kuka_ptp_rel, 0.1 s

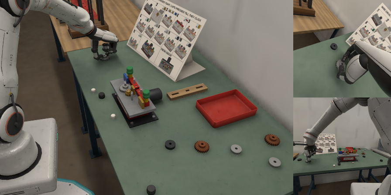R joints -61 26 100 -49 30 54, 424 568 8, 0 0 -100, 84 55 0, 6, tips 25 47 154, 25 85 156, 9 64 90, -14 61 81, -31 59 73. Torso joints 392. Base. Camera 358 -676 755, 17 75 -64, 98 -22 0

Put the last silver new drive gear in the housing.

PTP_REL {A1 0.03, A2 -0.11, A3 -0.03, A4 0.19, A5 0.11, A6 -0.30}
GRIP(0.0)
